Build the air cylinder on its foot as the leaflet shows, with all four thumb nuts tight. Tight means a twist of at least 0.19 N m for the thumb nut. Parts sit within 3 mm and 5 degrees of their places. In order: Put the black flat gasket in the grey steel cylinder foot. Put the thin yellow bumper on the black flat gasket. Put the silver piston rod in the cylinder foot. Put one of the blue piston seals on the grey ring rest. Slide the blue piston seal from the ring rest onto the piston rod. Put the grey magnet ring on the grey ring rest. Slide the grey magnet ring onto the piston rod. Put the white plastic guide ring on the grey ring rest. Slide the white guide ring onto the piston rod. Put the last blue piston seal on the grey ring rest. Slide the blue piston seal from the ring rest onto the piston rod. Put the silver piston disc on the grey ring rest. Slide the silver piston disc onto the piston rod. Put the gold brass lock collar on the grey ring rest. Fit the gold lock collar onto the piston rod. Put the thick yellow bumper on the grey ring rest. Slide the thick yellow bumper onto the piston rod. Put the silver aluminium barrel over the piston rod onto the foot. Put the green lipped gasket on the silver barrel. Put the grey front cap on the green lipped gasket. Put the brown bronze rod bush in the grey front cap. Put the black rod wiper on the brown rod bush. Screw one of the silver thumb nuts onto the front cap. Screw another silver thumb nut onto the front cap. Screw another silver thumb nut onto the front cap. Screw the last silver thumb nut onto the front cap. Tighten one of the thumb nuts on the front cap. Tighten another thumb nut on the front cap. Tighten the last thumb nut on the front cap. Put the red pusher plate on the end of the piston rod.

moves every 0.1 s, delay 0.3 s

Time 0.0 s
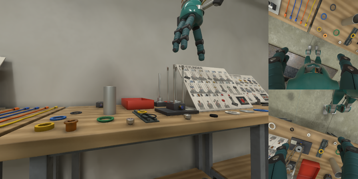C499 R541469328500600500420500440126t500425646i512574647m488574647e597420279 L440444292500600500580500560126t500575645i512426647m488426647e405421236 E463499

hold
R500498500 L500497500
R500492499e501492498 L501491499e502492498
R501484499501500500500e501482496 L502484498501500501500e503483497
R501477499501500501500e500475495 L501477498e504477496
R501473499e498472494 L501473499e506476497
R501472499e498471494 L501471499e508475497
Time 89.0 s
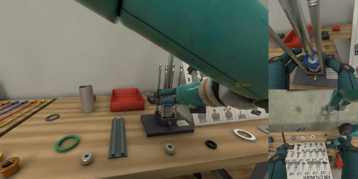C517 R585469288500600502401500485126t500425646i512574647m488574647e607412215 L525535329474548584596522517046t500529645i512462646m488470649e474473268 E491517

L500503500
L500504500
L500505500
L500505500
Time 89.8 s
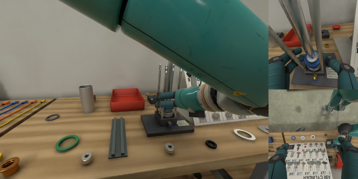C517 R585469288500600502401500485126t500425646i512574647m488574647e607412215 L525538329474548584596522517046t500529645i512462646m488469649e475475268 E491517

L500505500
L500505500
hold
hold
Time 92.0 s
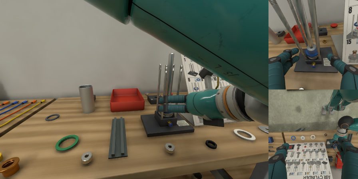C517 R585469288500600502401500485126t500425646i512574647m488574647e607412215 L528536318474548584596522517074t500546646i512454646m488454647e477473267 E491517

L501499496500500501500
L500500500
hold
hold
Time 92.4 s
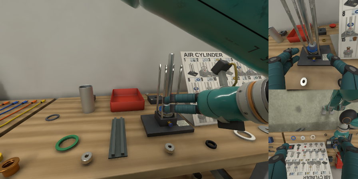C517 R585469288500600502401500485126t500425646i512574647m488574647e607412215 L529533313474548584596522517074t500546646i512454646m488455647e478471267 E491517

hold
Lt500502500i500499500m500498500
Lt500509502i500492502m500491502
Lt500519502i500487502m500486502
Lt500522500i500477500m500477500
Lt500519498i500484499m500484499
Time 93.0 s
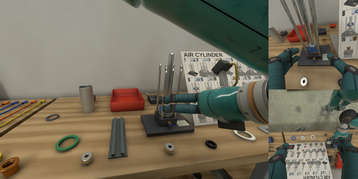C517 R585469288500600502401500485126t500425646i512574647m488574647e607412215 L529533313474548584596523517080t500549646i512452647m488452647e478471267 E491517

Li500486498m500486498
hold
Lt500503499
hold
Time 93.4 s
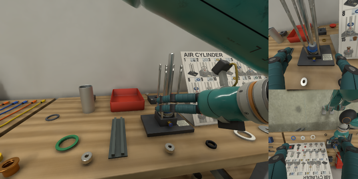C517 R585469288500600502401500485126t500425646i512574647m488574647e607412215 L529533313474548584596523517125t500573646i512430647m488430648e478471267 E491517

Lt500489500i500509500m500509500
Lt500487500i500512500m500512500
Lt500488500i500511500m500511500
L500501500t500492500i500511500m500510500
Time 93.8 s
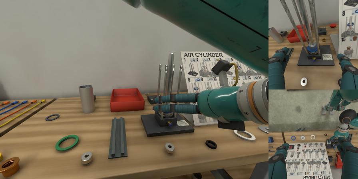C517 R585469288500600502401500485126t500425646i512574647m488574647e607412215 L529533313474548584596523517126t500572646i512429647m488428647e478471267 E491517

Lt500494500i500511500m500511500
Lt500495500i500511500m500511500
Lt500495500i500511500m500510500
Lt500494500i500512496m500511497
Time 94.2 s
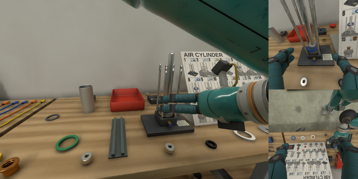C517 R585469288500600502401500485126t500425646i512574647m488574647e607412215 L529534313474548584596523517097t500558646i512444647m488444647e478471267 E491517

Lt500492500i500512491m500511493
Lt500492500i500512486m500512487
Lt500491496i500504493m500505493
Lt500491493i500503494m500504493
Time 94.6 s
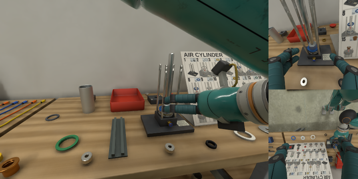C517 R585469288500600502401500485126t500425646i512574647m488574647e607412215 L529534313474548584596523517075t500551646i512460643m488458644e478471267 E491517

Lt500491490m500502496
Lt500495493
Lt500497494m500501498
Lt500498495
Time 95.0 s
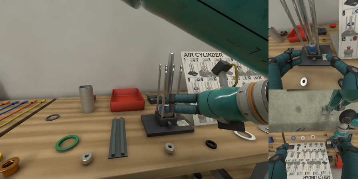C517 R585469288500600502401500485126t500425646i512574647m488574647e607412215 L529534313474548584596523517055t500539639i512467633m488466634e478471267 E491517

Lt500498499i500501499m500502499
Lt500497502i500504499m500504499
L495498501499500499500t500499499i500499500m500499500
L486496503498500499500
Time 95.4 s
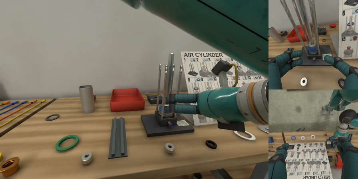C517 R585469288500600502401500485126t500425646i512574647m488574647e607412215 L529534313474548584596523517050t500535632i512467632m488467632e478471267 E491517

L477494504496500499500m500498501
L471493503495501498500i500499500
L466491504494501498500
L462491506492500498500
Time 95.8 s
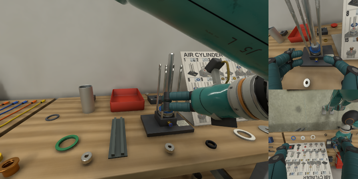C517 R585469288500600502401500485126t500425646i512574647m488574647e607412215 L524532314474551582596522516050t500534631i512467632m488467632e472469269 E491517

L457490508490500498500
L453490508489501497500
L451490508489501497500
L449491509488501497500
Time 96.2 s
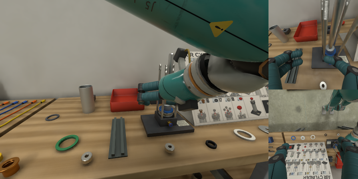C517 R585469288500600502401500485126t500425646i512574647m488574647e607412215 L507528316477561576597520513050t500534631i512467632m488467632e452461274 E491517

L449490509487501496500
L448490510487501496500
L449492511487501497500
L450494512486501497500
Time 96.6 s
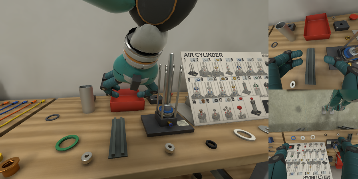C517 R585469288500600502401500485126t500425646i512574647m488574647e607412215 L485524320482574564598517507050t500534631i512467632m488467632e426455273 E491517

L450494514486501497500
L448494515487501497500
L448497515487501497500
L449499516487502497500
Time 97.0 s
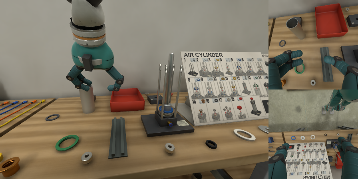C517 R585469288500600502401500485126t500425646i512574647m488574647e607412215 L464521325487587548599513503050t500534631i512467632m488467632e405453265 E491517

L450504516487502497500
L449508515487501497500
L449514515488501497500
L451519516489501498500
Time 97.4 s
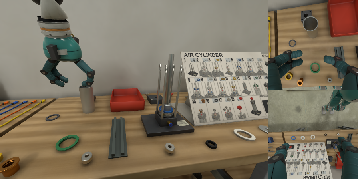C517 R585469288500600502401500485126t500425646i512574647m488574647e607412215 L441521331493595530600508498050t500534631i512467632m488467632e395455260 E491517

L458525515489502498500
L467529514490502498500
L476531511492501499500
L483533508493500500500
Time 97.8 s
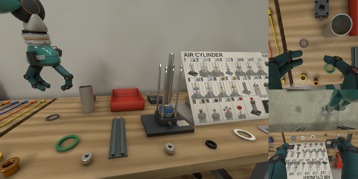C517 R585469288500600502401500485126t500425646i512574647m488574647e607412215 L421530337498599513600503496050t500534631i512467632m488467632e395463261 E491517

L488532505495500500500
L492530503497501500500
L495527502499500500500
L499523502
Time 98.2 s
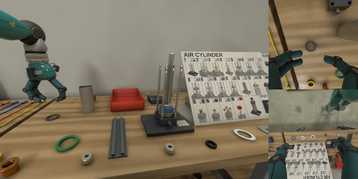C517 R585469288500600502401500485126t500425646i512574647m488574647e607412215 L413544340500600501600500494050t500534631i512467632m488467632e403473267 E491517

L501516501
hold
hold
hold
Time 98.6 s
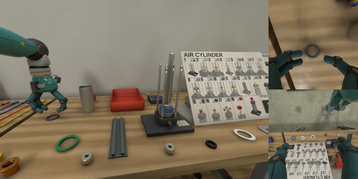C517 R585469288500600502401500485126t500425646i512574647m488574647e607412215 L411553341500600500600500494050t500534631i512467632m488467632e407480268 E491517

hold
L499505501
L499509501
L500511501
L499510502
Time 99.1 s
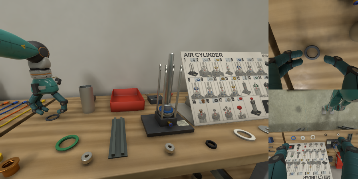C517 R585469288500600502401500485126t500425646i512574647m488574647e607412215 L411554341500600501600500494050t500534631i512467632m488467632e407480268 E491517

L499509501499500500500
L500507500
L500504500
hold
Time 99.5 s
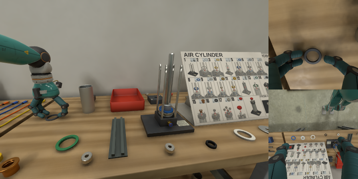C517 R585469288500600502401500485126t500425646i512574647m488574647e607412215 L411559342500600500600500494050t500534631i512467632m488467632e410483269 E491517

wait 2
Lt500495499i500505499m500505499
hold
Lt500496499
Lt500496500i500505500m500505500
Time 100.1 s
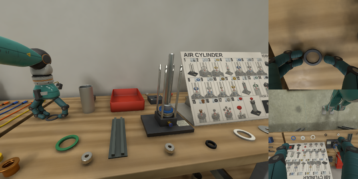C517 R585469288500600502401500485126t500425646i512574647m488574647e607412216 L411559342500600500600500494050t500534631i512467632m488467632e411484269 E491517

Lt500493500i500505500m500505500
Lt500499500i500505500m500501500
Lt500500499i500501500m500501499
Lt500498498i500502499m500503499
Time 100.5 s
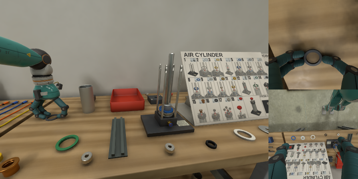C517 R585469288500600502401500485126t500425646i512574647m488574647e607412215 L411560342500600500600500494039t500529630i512473631m488472631e411484269 E491517

L500501500t500496498m500504499
Li500502499
hold
L500499500
L499494500
L499490500
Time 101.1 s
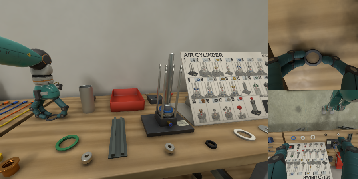C517 R585469288500600502401500485126t500425646i512574647m488574647e607412215 L411560342500600500600500494038t500529630i512474631m488473631e411484269 E491517

L500487500
L501485499
L502482499
L504479500
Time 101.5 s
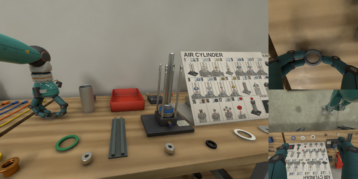C517 R585469288500600502401500485126t500425646i512574647m488574647e607412215 L411556342500600500600500494038t500529630i512474631m488473631e409482269 E491517

L506477500
L509476500
L510476500
L513475500
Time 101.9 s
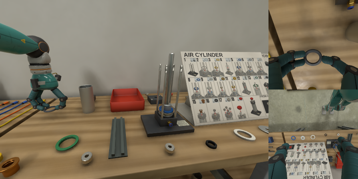C517 R585469288500600502401500485126t500425646i512574647m488574647e607412215 L413547342500600500600500494038t500529630i512474631m488473631e407476268 E491517

L517474499
L521474498
L524475497
L528475496
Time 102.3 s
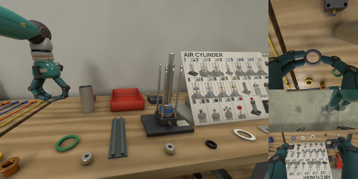C517 R585469288500600502401500485126t500425646i512574647m488574647e607412215 L418536341500600500600500494038t500529630i512474631m488473631e406470268 E491517

L532475496
L537477496
L542482495e515485504
L544488494e516488504
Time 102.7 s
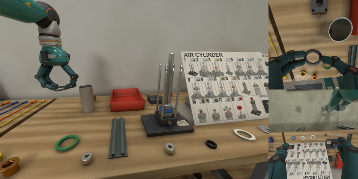C517 R585469288500600502401500485126t500425646i512574647m488574647e607412215 L430525340500600500600500494038t500528630i512474631m488473631e409463269 E491517

L542493492e515493504
L541499491
L539504491
L537510491
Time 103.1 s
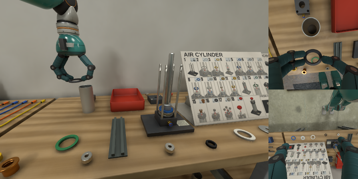C517 R585469288500600502401500485126t500425646i512574647m488574647e607412215 L449519337499600500600501494038t500528630i512474631m488473631e415458271 E491517

L535515490
L531520491
L526522493
L522522495
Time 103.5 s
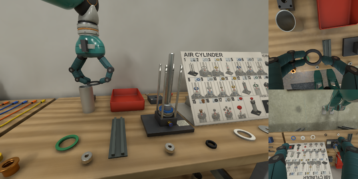C517 R585469288500600502401500485126t500425646i512574647m488574647e607412215 L465523333499600500600500494038t500528630i512474631m488473631e422460273 E491517

L518522496
L514522496
L512523496
L510522497
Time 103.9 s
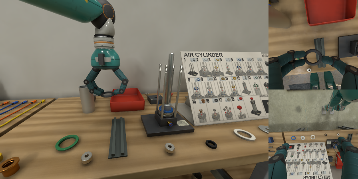C517 R585469288500600502401500485126t500425646i512574647m488574647e607412215 L475532330500600500600500494038t500528630i512474631m488473631e427464274 E491517

L509522498
L506520499
L505519499
L503518500
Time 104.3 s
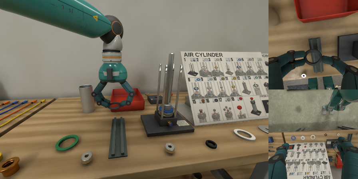C517 R585469288500600502401500485126t500425646i512574647m488574647e607412215 L480542329500600499600500494038t500528630i512474631m488473631e430470275 E491517

L503516500
L502514500
L501513500
L500511500
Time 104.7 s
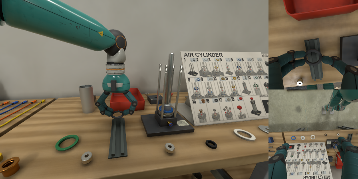C517 R585469288500600502401500485126t500425646i512574647m488574647e607412215 L481550329500600499600500494038t500528630i512474631m488473631e433474275 E491517

L500509499
L500506499
hold
L500501500
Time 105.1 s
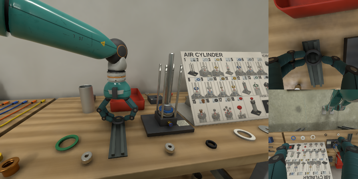C517 R585469288500600502401500485126t500425646i512574647m488574647e607412215 L482555329500600500600500494038t500528630i512474631m488473631e433477275 E491517

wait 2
Lt500498499i500501499m500502499
Lt500501500i500501500m500501500
L500500499t500502500i500498500m500498500
Lt500503500i500497500m500497500
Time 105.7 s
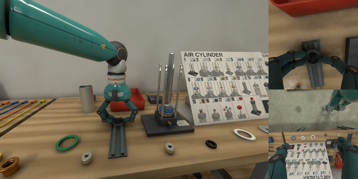C517 R585469288500600502401500485126t500425646i512574647m488574647e607412215 L482556329500600500600500494038t500529630i512474631m488473631e433478275 E491517

Lt500504500i500494500m500495500
hold
hold
hold
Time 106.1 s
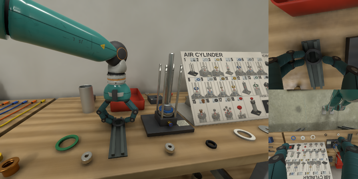C517 R585469288500600502401500485126t500425646i512574647m488574647e607412215 L482556328500600500600500494044t500531629i512471631m488470631e433478275 E491517

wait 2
L500498499
L500495500
L500492501
L500491501
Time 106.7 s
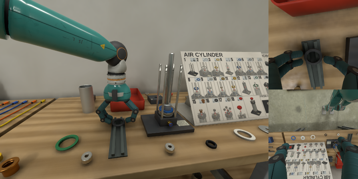C517 R585469288500600502401500485126t500425646i512574647m488574647e607412215 L482555328500600500600500494048t500533630i512468630m488468631e433477275 E491517

L500490501
L499489500
L499491500
hold
